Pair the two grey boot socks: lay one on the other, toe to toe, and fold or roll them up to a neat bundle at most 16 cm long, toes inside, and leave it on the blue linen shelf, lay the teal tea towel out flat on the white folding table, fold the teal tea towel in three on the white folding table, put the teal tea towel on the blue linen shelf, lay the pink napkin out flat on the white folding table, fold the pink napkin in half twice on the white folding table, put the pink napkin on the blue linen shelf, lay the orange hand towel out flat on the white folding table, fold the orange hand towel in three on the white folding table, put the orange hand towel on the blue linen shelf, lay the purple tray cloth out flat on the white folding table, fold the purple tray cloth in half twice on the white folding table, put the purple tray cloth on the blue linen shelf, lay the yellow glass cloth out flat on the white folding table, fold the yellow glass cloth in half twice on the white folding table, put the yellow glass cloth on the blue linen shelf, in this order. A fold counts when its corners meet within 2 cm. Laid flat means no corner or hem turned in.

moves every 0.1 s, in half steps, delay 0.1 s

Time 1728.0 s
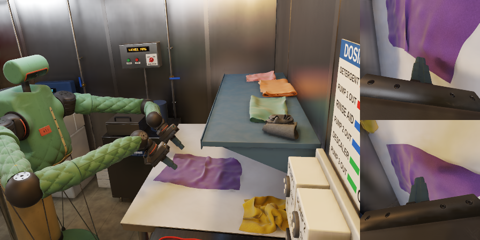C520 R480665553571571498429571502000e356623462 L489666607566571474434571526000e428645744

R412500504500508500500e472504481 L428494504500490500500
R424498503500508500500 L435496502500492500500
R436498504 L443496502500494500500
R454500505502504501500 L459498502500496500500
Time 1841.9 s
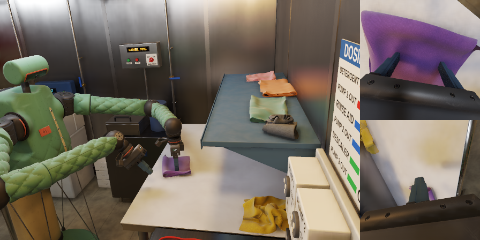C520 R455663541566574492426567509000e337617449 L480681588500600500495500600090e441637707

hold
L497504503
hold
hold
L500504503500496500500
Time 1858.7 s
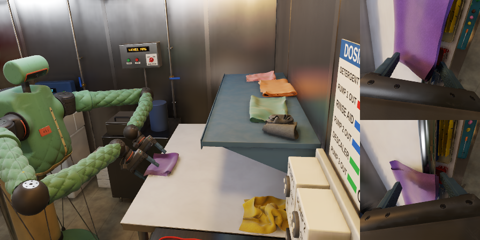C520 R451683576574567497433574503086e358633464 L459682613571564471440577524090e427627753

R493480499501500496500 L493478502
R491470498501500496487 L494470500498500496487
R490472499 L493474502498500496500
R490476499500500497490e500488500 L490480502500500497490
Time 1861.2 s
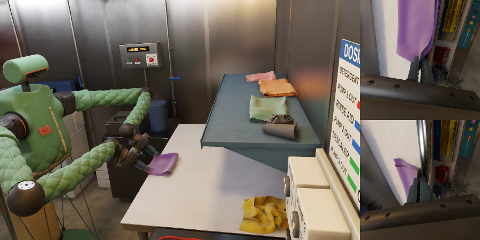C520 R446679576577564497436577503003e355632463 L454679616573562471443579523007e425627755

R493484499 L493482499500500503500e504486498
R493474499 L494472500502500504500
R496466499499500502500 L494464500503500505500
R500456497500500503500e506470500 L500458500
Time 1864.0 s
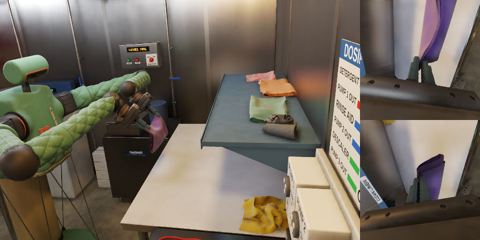C520 R453623574573568497432573503003e358599463 L461622613568568473437573525007e426595754

R496496499
hold
hold
hold
R498494499 L497496500
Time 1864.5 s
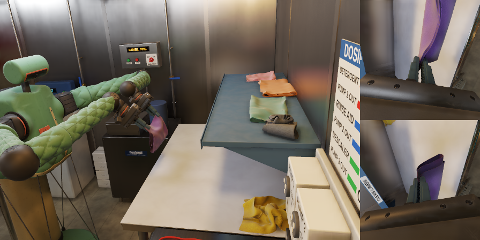C520 R453623573573568497432573503003e357599463 L461622613568568473437573525007e426595754

R498488499e503498503 L497490500e504494495
R497480500e504490501 L497480500e502484494
R496472499e504480501 L496470499e502476494
R496466499e503474503 L496464499e505474494
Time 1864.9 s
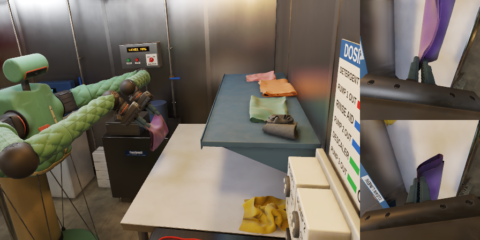C520 R453620573573568497432573503003e358596463 L461620614568568473437573525007e426593754

R497454500e504464501 L497454497e506464492
R497448500e505460504 L498450499e505460494
R496444499e505458504 L497442500e504456493
R496442499e503458503 L497440500e504456493
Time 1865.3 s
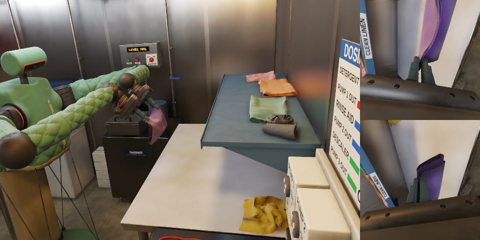C520 R453610573573568497432573503003e358588463 L461610613568568473437573525007e426584754

R497448500e505460504 L496448499e504460493
R498456499e505466504 L497456497e504466493
R498464499e504474501 L498464499e505472494
R498462499e504472501 L497462500e505470494
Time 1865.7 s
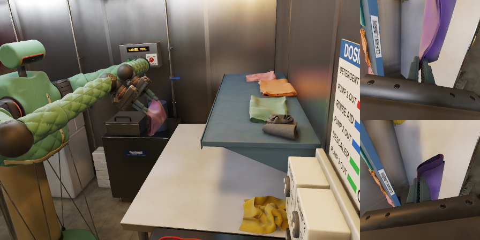C520 R453600573573568497432573503003e357578464 L461600613568568473437573525007e425574754

R497454500e504464501 L497454500e505462494
R494450500e503460503 L496450499e505458494
R496452499e503462503 L496452499e504460493
R496456499e503466503 L496454499e504466493
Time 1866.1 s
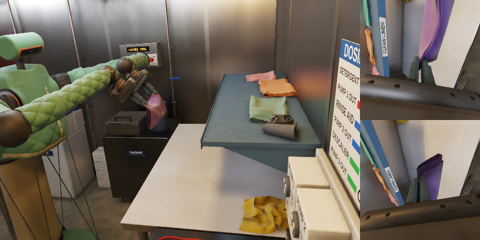C520 R453591574573568497432573503003e358569463 L461591613568568473437573525007e426566754

R496462499e506474502 L497462500e505472494
R498458499e506468502 L498458499e505466494
R498454499e506464502 L498454499e506462492
R497452500e505462504 L496452499e506460492
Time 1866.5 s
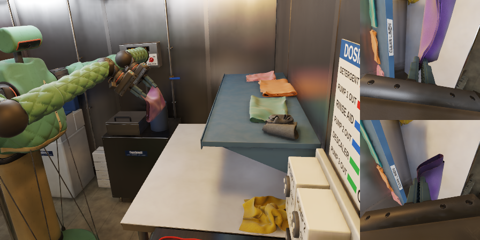C520 R453583573573568497432573503003e357560463 L461582613568568473437573525007e425557754

R496454499e503462503 L496454499e505462494
R496450499e503460503 L496450499e504460493
R496456499e505468504 L496456499e504466493
R497462500e506474502 L496460499e506470492
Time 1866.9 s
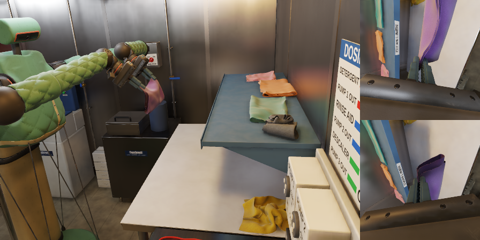C520 R453573573573568497432573503003e357550463 L461572614568568473437573525007e425547754

R497460500e506470502 L498460499e506468492
R498452499e506462502 L498454499e505462494
R496452499e503462503 L496452499e505460494
R496452499e503462503 L496452499e504460493
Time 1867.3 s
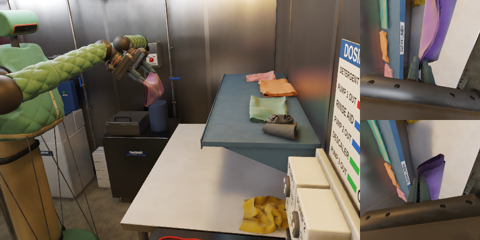C520 R453564573573568497432573503003e358542464 L461564613568568473437573525007e426538754

R496460499e505468504 L496458499e504468493
R496464499e506474502 L496462499e506474492
R496466499e506474502 L497468500e506472492
R498472499e506476502 L498472499e505472494
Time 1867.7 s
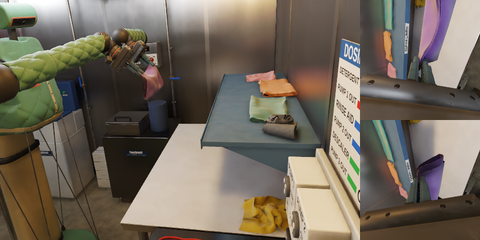C520 R453556573573568497432573503003e357533463 L461555614568568473437573525007e425530754

R497482500 L496480499
R496490499 L496490499
hold
hold
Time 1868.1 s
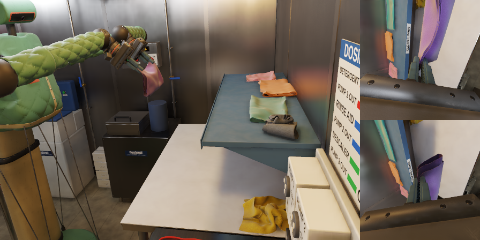C520 R453553573573568497432573503003e357529463 L461553614568568473437573525007e426526754

hold
hold
hold
hold
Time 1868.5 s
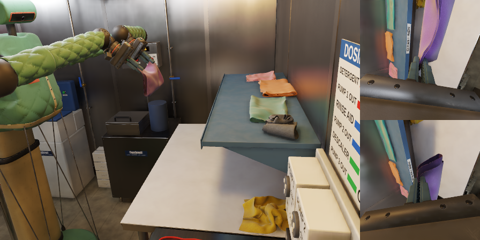C520 R453553573573568497432573503003e357529463 L461552614568568473437573525007e426525754

hold
hold
hold
B501497500
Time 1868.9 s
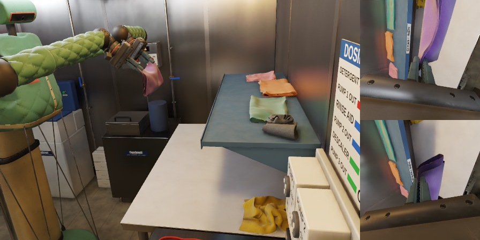C520 R453553573573568497432573503003e357529463 L461552614568568473437573525007e425525754

B503490500
B505481500
R496498489502500501500 B507471501
B509463501
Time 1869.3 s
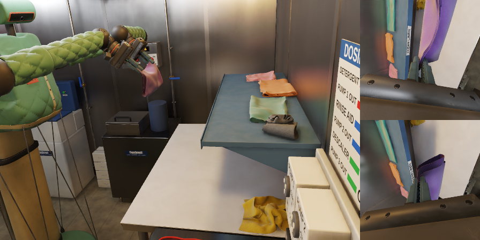C520 R453553569573569497432573502003e357529458 L461552609568568472437573525007e426525748

B512455500
B513450500
B514446501
B514444501
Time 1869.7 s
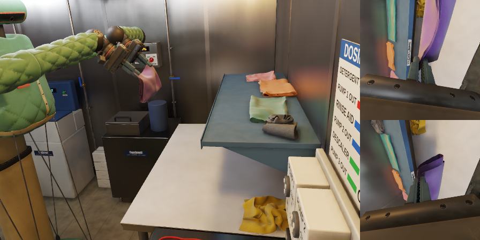C520 R452553546572569497431572503003e356529439 L460552586568568473437573525007e425525729

B514444500
B514444500
B513450500
B512454500
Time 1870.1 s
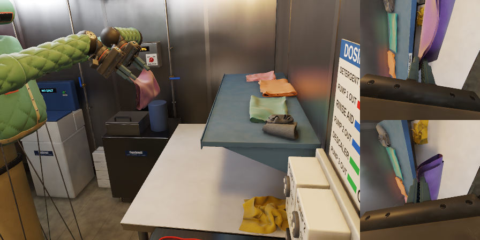C520 R452553522572569497431573503003e356529415 L460552563568568473437573525007e423525706

B510460500
B508470500
L497496510500500500500 B505479500
B503489500
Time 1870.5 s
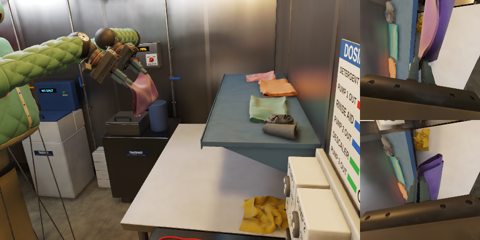C520 R451553505573569498431573503003e356529397 L459552545568568473437573525007e422525688

hold
hold
hold
hold
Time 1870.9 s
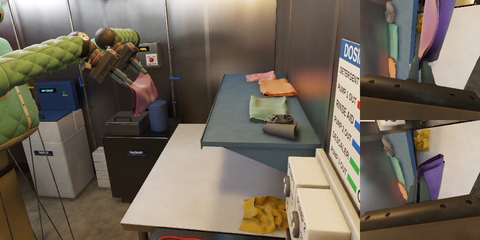C520 R451553506572569497431573502003e356529395 L459552546568568473437573525007e422525686

hold
hold
hold
hold
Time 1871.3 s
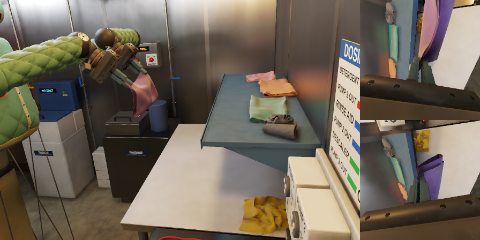C520 R451553504572569498431572503003e356529394 L459552545568568473437573525007e423525685

L497496503
L497498503
R497498500
hold
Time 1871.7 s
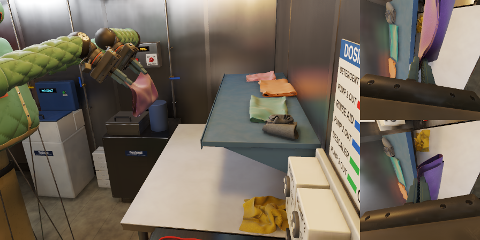C520 R451553505572569497431573503003e356529395 L459552546568568473437573525007e423525685

hold
R504496495 L502496494
R514496493 L513498490
R528498489 L529498491
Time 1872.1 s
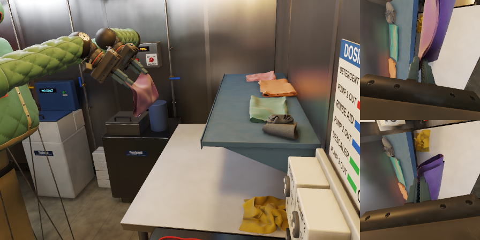C520 R452553505572569497431572503003e356529395 L460552545568568473437573525007e423525685

R541498485 L542496488
R552496482 L551496483
R561494478 L556498477
R565496474 L565496474e520504464
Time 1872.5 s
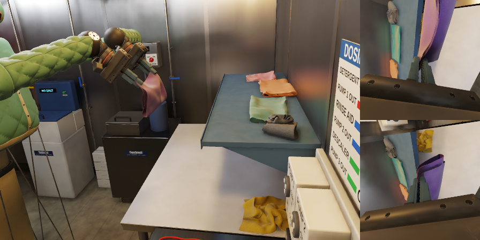C520 R463553501572569497431572503003e358530396 L470553542568568473437573525007e424527682

R570498473 L572494472
R576498473500500497500 L579492472
R579496472 L583494471
R579492472e529504525 L581494472e522504450
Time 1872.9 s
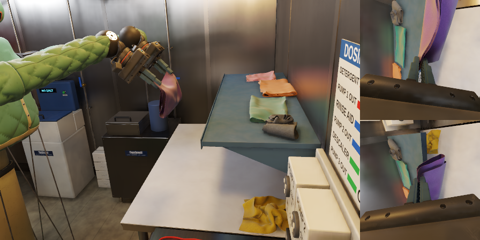C520 R480553496572569497431573503003e361531399 L488552536568568473436573525007e428527676

R577490474 L576496470
R573490473 L570496473
R567492473 L566496475
R565496474 L569496475
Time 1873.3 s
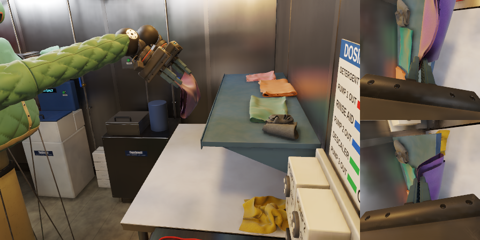C520 R497552490573569497431573502003e366531403 L505553530568569473436573525007e432527667

R564498471 L572496472e521506442
R570500470 L573500470
R574502471 L574504471
R576504476 L573506473
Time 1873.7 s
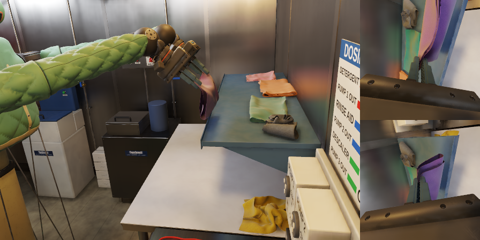C520 R513553484573569498431573503003e371532408 L522553524568568473436573525007e435527657

R573504479 L570504476
R561504481 L562500479e517510431
R551502480 L552500482
R534498485 L536496486
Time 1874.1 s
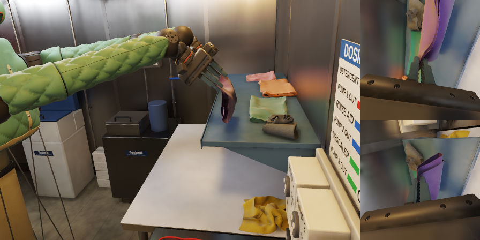C520 R529555479573569498431573503003e378534416 L538555519568569473436573525007e438529647

R519496490 L519498493
R507496498 L505496497
L497496497
hold
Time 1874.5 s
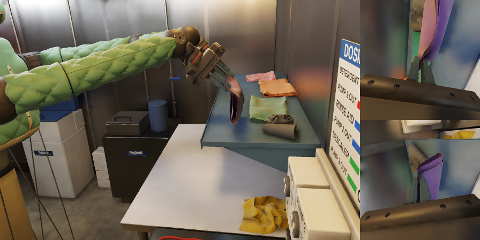C520 R533555477573568497432573503003e381534419 L542556518568568473437573525007e439530642

hold
hold
hold
R497498497
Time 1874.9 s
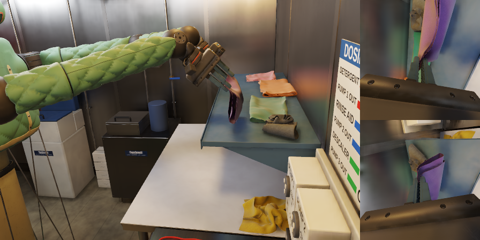C520 R533555478573568497432573503003e381534419 L542556518568568473437573525007e439530642

L497496497
hold
hold
hold
hold
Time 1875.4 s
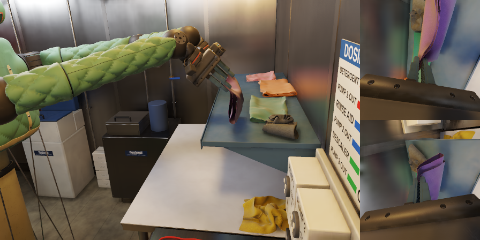C520 R533555477573568497432573503003e381534419 L542556517568568473437573525007e439530642

R497498500
hold
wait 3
R503498497 L498498499
R512502495 L505500497
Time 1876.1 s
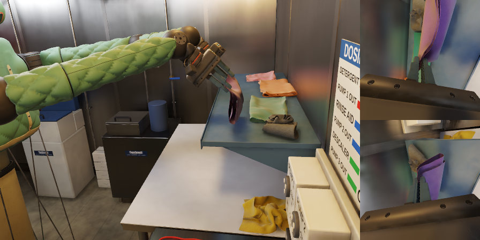C520 R534556477573568497432573503003e381534419 L542556517568568473437573525007e439530642

R523506491 L511504493
R530510486 L512510492
R527514486 L511512493
R519518490 L511514496
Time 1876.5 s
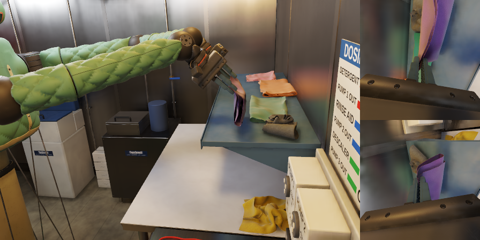C520 R539558475573569498431573503003e383535423 L545557516568568473437573525007e440531639

R505522494 L503516500
R493524499 L492520501
R485526503 L483524504e506518481
R478526505e509520511 L478526505
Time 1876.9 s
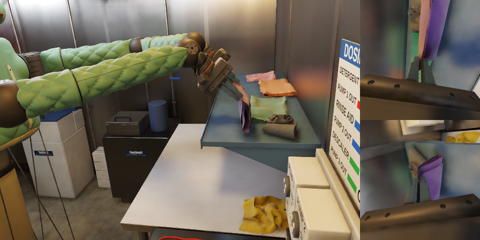C520 R542563474573568497432573502003e384538424 L546562516568568473437573525007e440533639

R474526506 L474526506
R472524508 L469526508502500501500
R472528508 L469528508
R472526508 L471524507
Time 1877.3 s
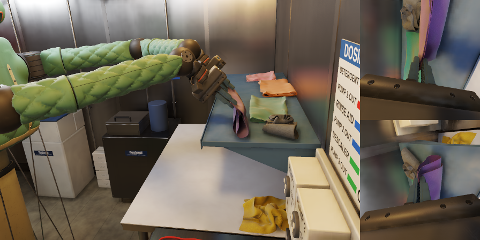C520 R537569476573568497432573503003e382540420 L541568517568568473437573525007e440535643

R472524508 L471522507
R472524511 L471522507
R472524508501500498500 L469524505498500499500
R472526505500500497500 L471526507
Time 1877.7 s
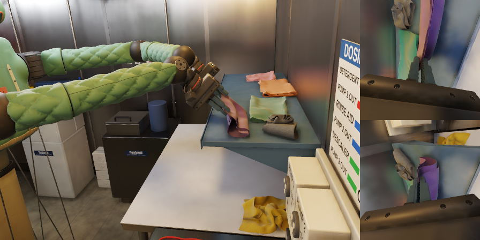C520 R532576477573568497432573503003e379543417 L536574519568568474437573526007e439538647

R475528505 L474530506
R477532509 L475530505500500497500
R478534507501500498500 L479532503
R479532506 L479534503
